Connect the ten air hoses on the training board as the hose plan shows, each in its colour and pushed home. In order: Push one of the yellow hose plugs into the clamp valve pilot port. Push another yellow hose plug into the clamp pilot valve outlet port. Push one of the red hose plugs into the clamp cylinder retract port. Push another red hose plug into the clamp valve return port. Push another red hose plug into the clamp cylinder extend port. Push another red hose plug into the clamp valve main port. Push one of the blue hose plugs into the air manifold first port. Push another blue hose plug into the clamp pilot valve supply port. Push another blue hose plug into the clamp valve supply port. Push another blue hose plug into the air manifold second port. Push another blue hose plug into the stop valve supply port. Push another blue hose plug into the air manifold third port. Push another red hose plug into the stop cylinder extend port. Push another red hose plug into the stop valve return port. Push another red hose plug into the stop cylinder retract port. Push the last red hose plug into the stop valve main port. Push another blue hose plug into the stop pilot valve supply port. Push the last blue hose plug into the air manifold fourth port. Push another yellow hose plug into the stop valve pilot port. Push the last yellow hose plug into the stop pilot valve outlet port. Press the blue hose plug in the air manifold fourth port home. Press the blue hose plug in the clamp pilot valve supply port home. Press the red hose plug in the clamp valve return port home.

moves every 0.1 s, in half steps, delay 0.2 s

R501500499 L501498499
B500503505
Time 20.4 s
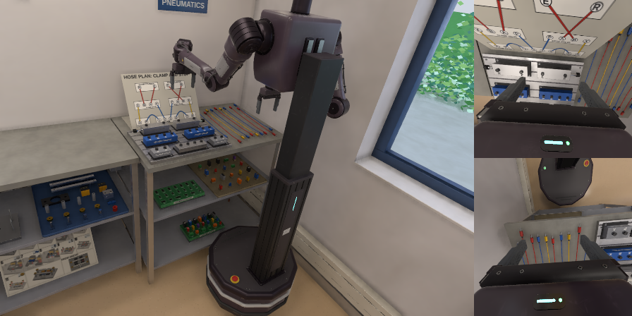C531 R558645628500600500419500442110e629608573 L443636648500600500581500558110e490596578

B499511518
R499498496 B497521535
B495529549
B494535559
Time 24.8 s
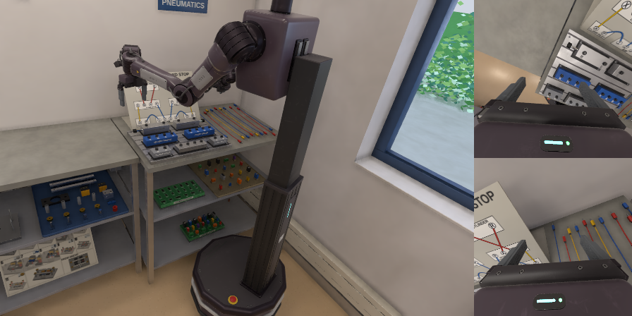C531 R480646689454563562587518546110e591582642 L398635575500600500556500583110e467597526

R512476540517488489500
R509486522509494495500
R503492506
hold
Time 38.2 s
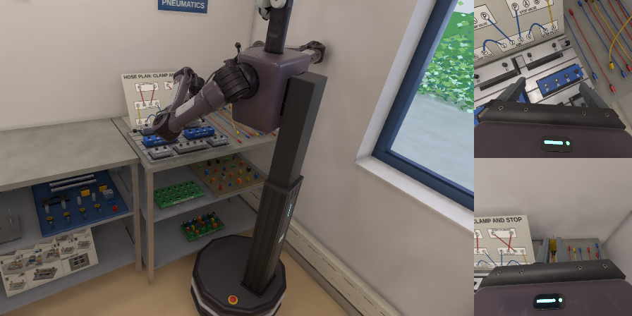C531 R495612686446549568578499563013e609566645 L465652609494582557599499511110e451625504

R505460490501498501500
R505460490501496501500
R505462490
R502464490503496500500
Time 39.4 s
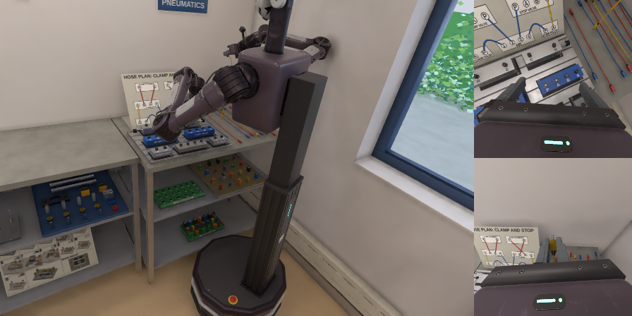C531 R495591682440546565573499568013e613558641 L465652609494582557599499511110e451625504

R496484490
R495484488500496500500
R495486488500496500500
R492488486501496501500
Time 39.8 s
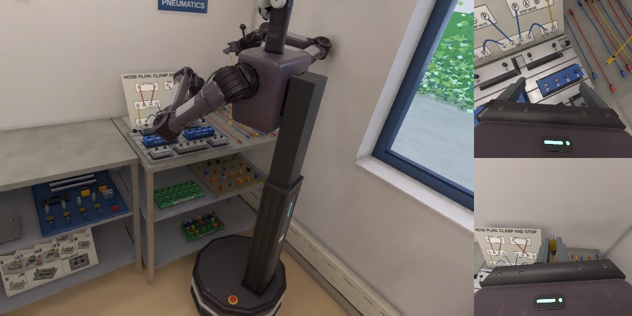C531 R494587680438545564571500570013e613558641 L465652609494582557599499511110e451625504

R489488483501494501500
R488486484503494500500
R488486484
R488490484500496500500e478532520
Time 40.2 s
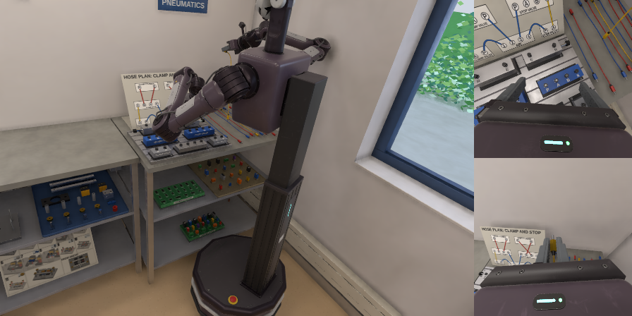C531 R492585678435544562569499573013e612560642 L465652609494582557599499511110e451625504

R488492487500496500500e488512508
R489488485501496501500e497484500
R489490483501496501500
R487488480501494501500
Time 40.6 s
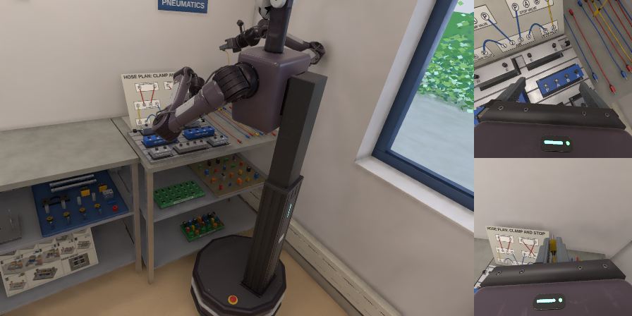C531 R489583676433544560566499575013e608566646 L465652609494582557599499511110e451625504

R484490479500494500500
R485490484500496500500
R486492485501496501500
R488492484501494501500
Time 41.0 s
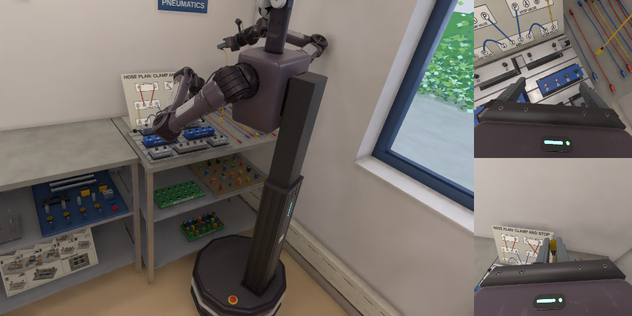C531 R486581672431543558564499577013e608557644 L465652608494582557599499511110e451625504

R491492484
R493492487500496500500
R492494488
R493494490501496501500
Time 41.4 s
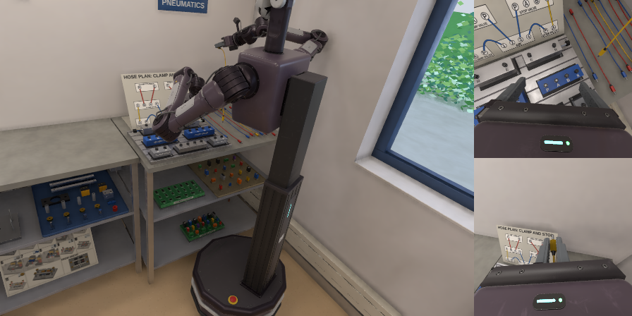C531 R483580670429543556561499579013e606552644 L465652609494582557599499511110e451625504

R498494491
R500496494
hold
hold
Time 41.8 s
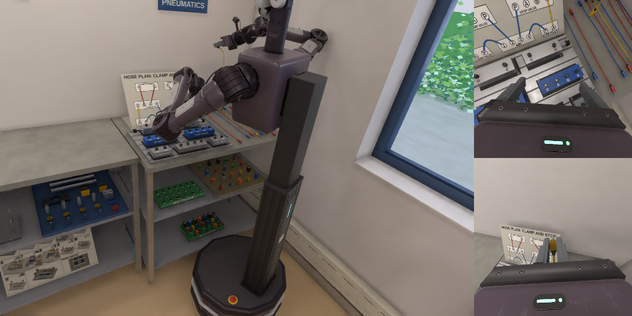C531 R482579669427542554560499580013e606551643 L465652609494582557599499511110e451625504

hold
hold
hold
hold
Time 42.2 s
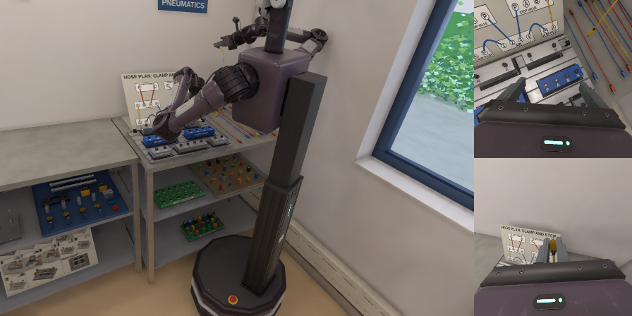C531 R481579669427542554560499580013e606551643 L465652609494582557599499511110e451625504

hold
hold
hold
hold
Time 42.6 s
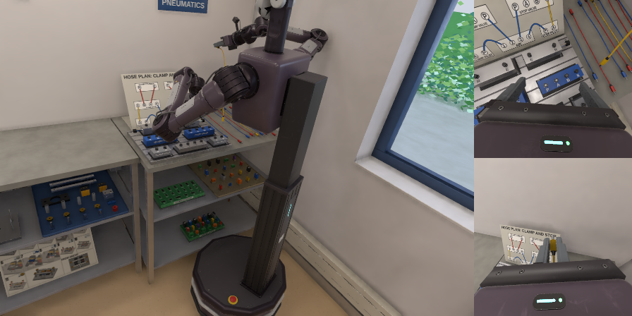C531 R481579669427542554560499580013e606550643 L465652609494582557599499511110e451625504

hold
hold
hold
hold
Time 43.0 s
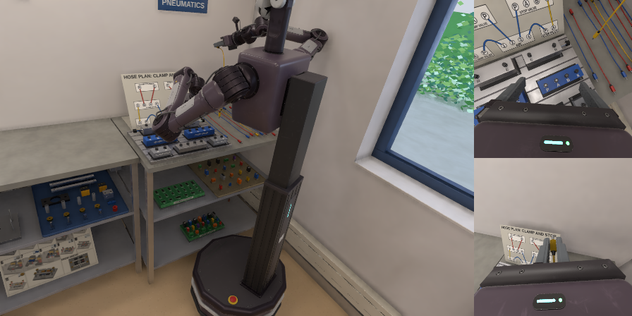C531 R481579669427542554560499580013e606550643 L465652609494582557599499511110e451625504

hold
hold
hold
hold
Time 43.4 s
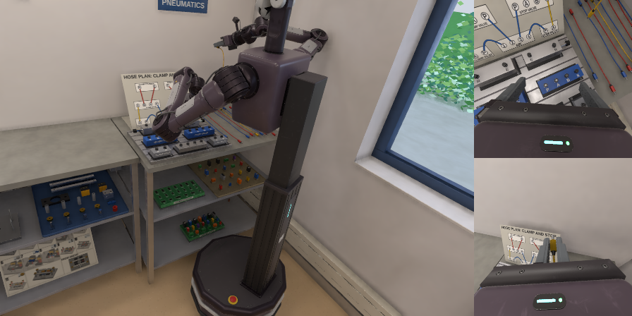C531 R481579669427542554560499580013e606551643 L465652609494582557599499511110e451625504

hold
hold
hold
hold
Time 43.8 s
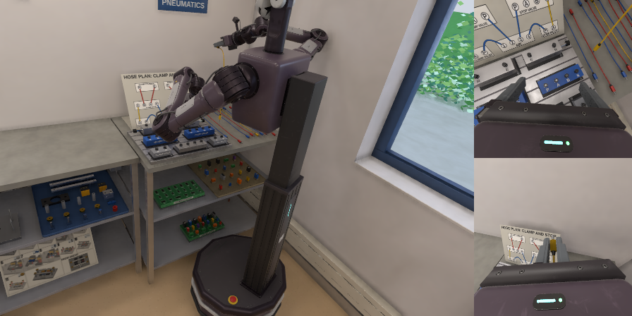C531 R481579669427542554560499580013e606551643 L465652609494582557599499511110e451625504

hold
hold
hold
hold
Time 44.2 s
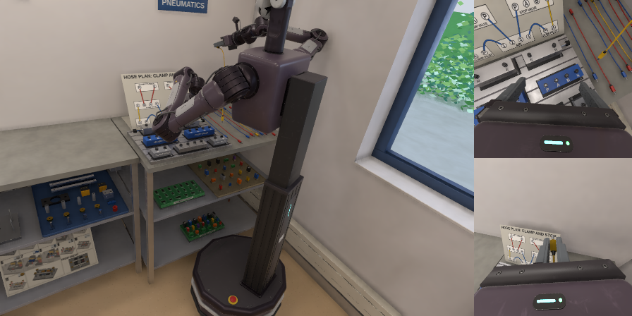C531 R481579669427542554560499580013e606551643 L465652609494582557599499511110e451625504

hold
hold
hold
hold
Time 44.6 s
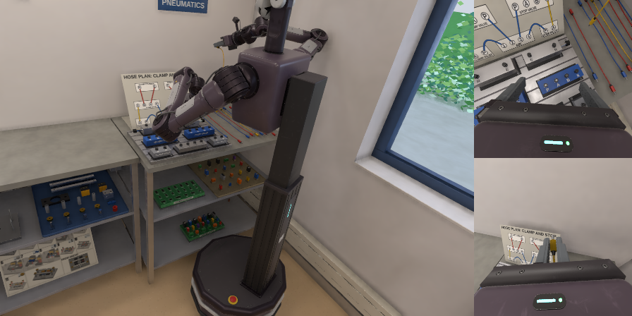C531 R481579669427542554560499580013e606551643 L465652609494582557599499511110e451625504

hold
hold
hold
hold
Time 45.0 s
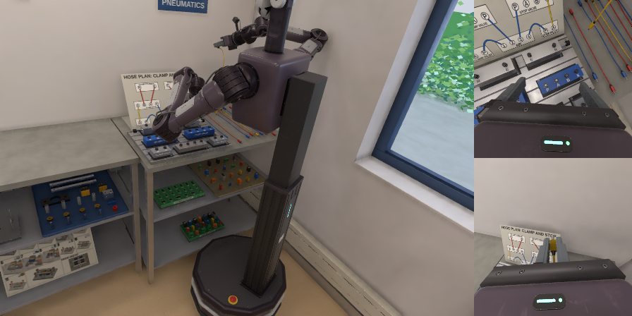C531 R481579669427542554560499580013e606551643 L465652609494582557599499511110e451625504

hold
hold
hold
hold
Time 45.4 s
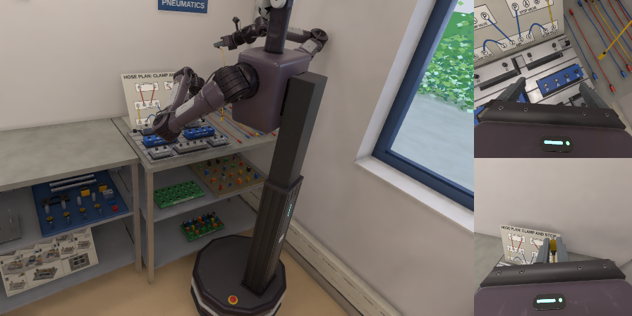C531 R481579669427542554560499580013e606551643 L465652609494582557599499511110e451625504

hold
hold
hold
hold
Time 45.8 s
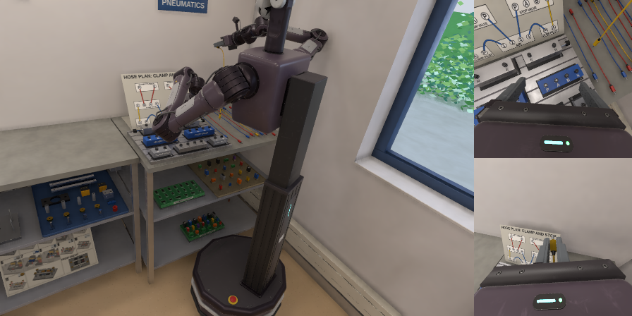C531 R481579669427542554560499580013e606551643 L465652609494582557599499511110e451625504

hold
hold
hold
hold
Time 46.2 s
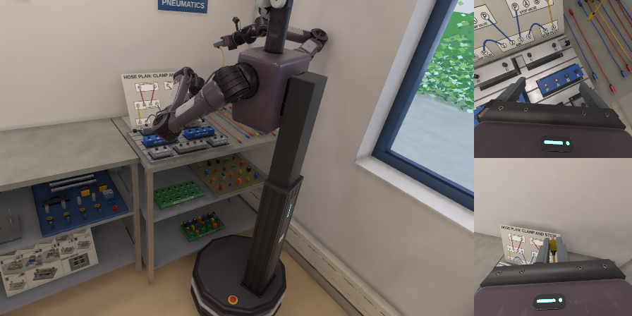C531 R481579669427542554560499580013e606551643 L465652609494582557599499511110e451625504

hold
hold
hold
hold
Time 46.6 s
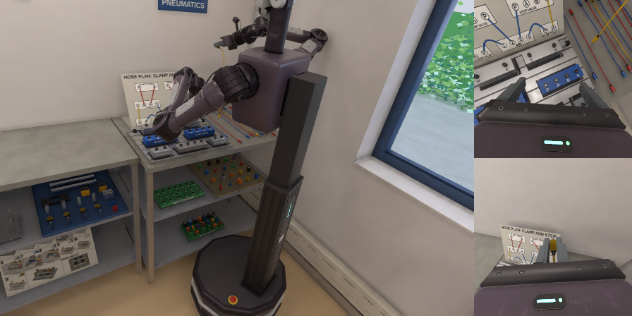C531 R481579669427542554560499580013e606551643 L465652609494582557599499511110e451625504

hold
hold
hold
hold
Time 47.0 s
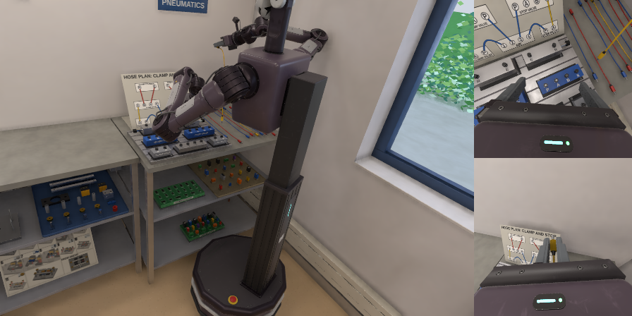C531 R481579669427542554560499580013e606551643 L465652609494582557599499511110e451625504

hold
hold
hold
hold
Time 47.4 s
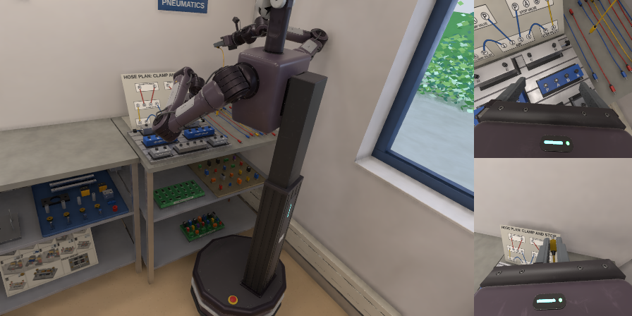C531 R481579669427542554560499580013e606551643 L465652609494582557599499511110e451625504

hold
hold
hold
hold
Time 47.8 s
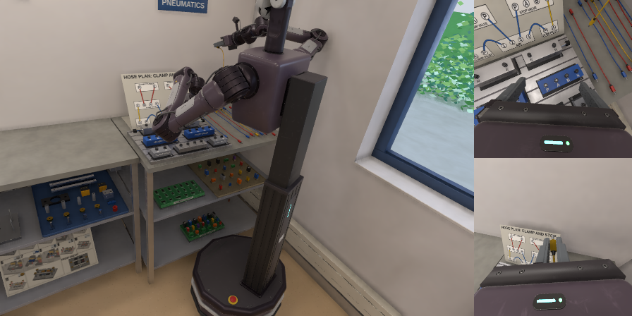C531 R481579669427542554560499580013e606551643 L465652609494582557599499511110e451625504

hold
hold
hold
hold
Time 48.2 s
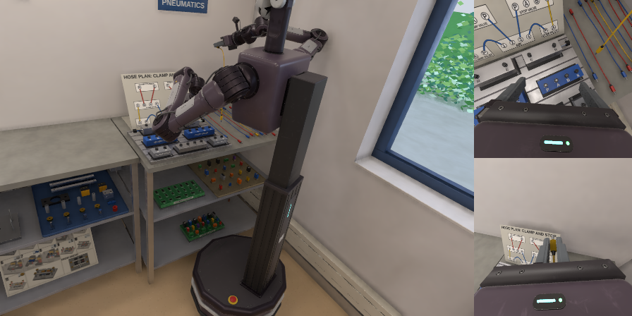C531 R481579669427542554560499580013e606551643 L465652609494582557599499511110e451625504

hold
hold
hold
hold
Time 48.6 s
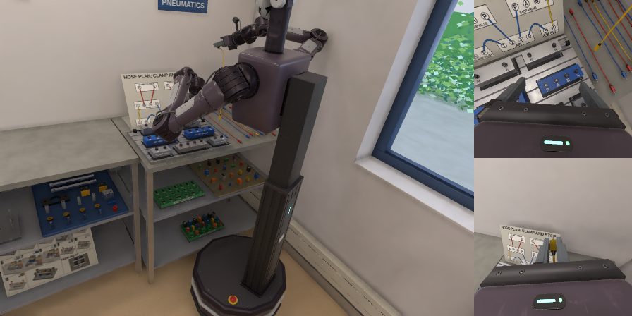C531 R481579669427542554560499580013e606551643 L465652609494582557599499511110e451625504

hold
hold
hold
hold
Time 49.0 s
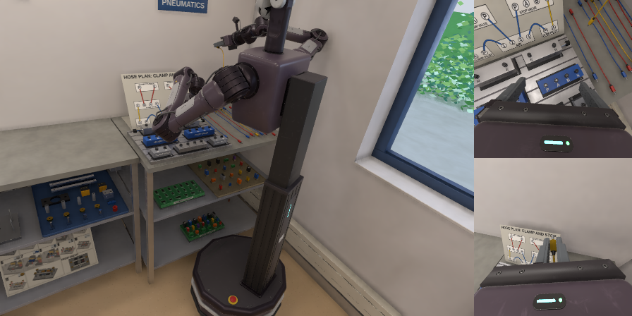C531 R481579669427542554560499580013e606551643 L465652609494582557599499511110e451625504

hold
hold
hold
hold
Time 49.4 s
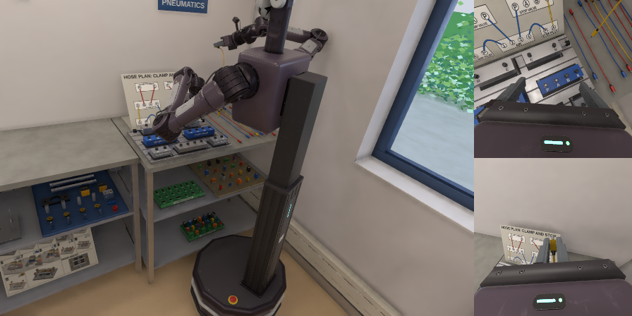C531 R481579669427542554560499580013e606551643 L465652609494582557599499511110e451625504

hold
hold
hold
hold
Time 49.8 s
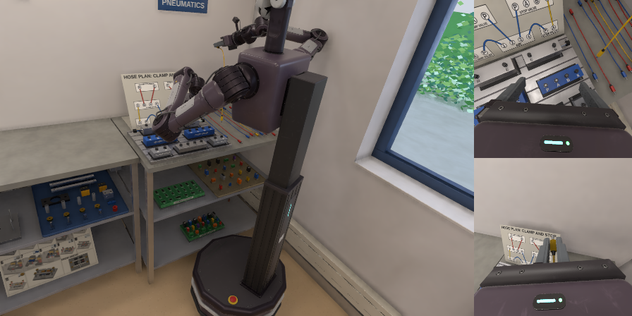C531 R481579669427542554560499580013e606551643 L465652609494582557599499511110e451625504

hold
hold
hold
hold
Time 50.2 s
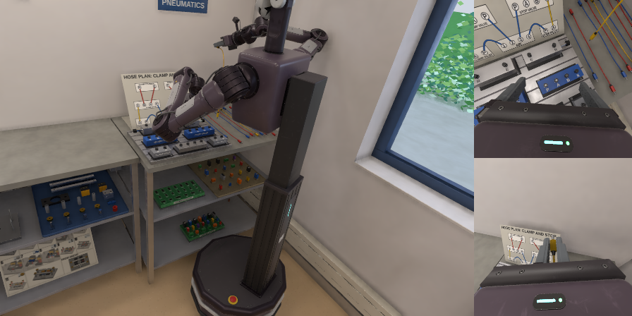C531 R481579669427542554560499580013e606551643 L465652609494582557599499511110e451625504

hold
hold
hold
hold
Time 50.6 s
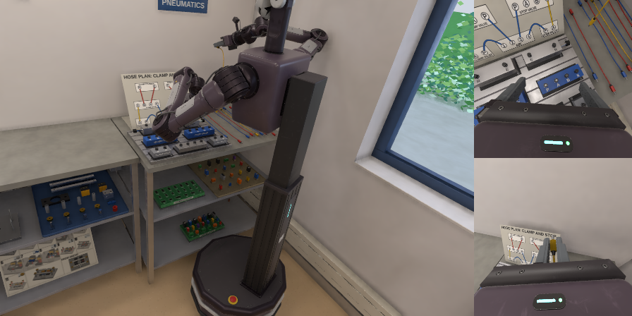C531 R481579669427542554560499580013e606551643 L465652609494582557599499511110e451625504

hold
hold
hold
hold
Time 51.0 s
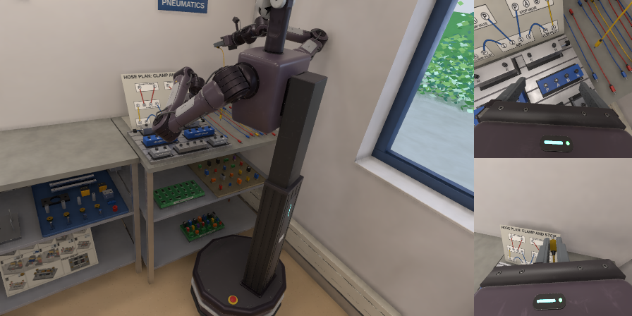C531 R481579669427542554560499580013e606551643 L465652609494582557599499511110e451625504

hold
hold
hold
hold
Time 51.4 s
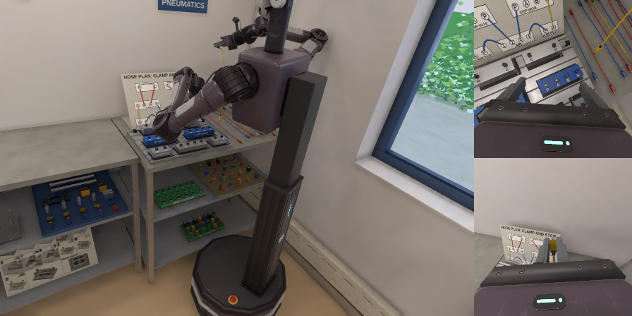C531 R481579669427542554560499580013e606551643 L465652609494582557599499511110e451625504

hold
hold
hold
hold
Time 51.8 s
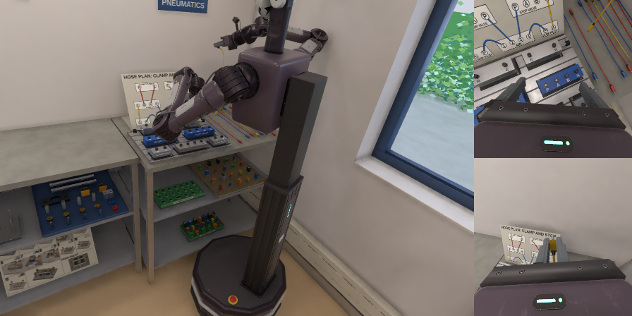C531 R481579669427542554560499580013e606551643 L465652609494582557599499511110e451625504

hold
hold
hold
hold
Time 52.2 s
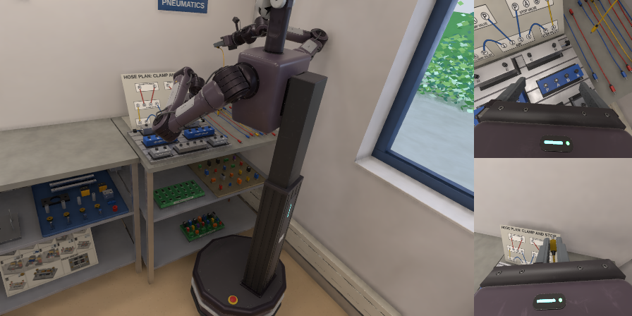C531 R481579669427542554560499580013e606551643 L465652609494582557599499511110e451625504

hold
hold
hold
hold
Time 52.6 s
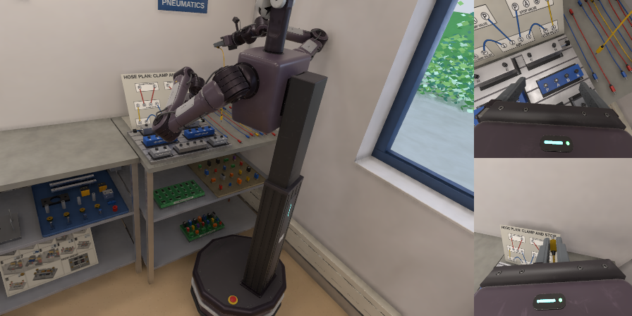C531 R481579669427542554560499580013e606551643 L465652609494582557599499511110e451625504

hold
hold
hold
hold
